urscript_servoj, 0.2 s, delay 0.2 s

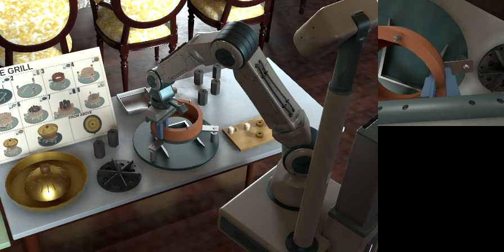R joints -39 30 -29 111 20 44 -11, 508 124 92, -1 -1 -100, -17 99 -1, 14. Torso joints 482. Base. Camera -508 1067 1259, 53 -56 -63, -71 -71 3
servoj([-0.6838, 0.5255, -0.5139, 1.9454, 0.3457, 0.7689, -0.1927])
rq_move(222)
set_torso([0.482])
set_base([0.000, 0.000, 0.0000])

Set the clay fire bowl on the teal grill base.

servoj([-0.6989, 0.5381, -0.5222, 1.9445, 0.3303, 0.7585, -0.1732])
rq_move(254)
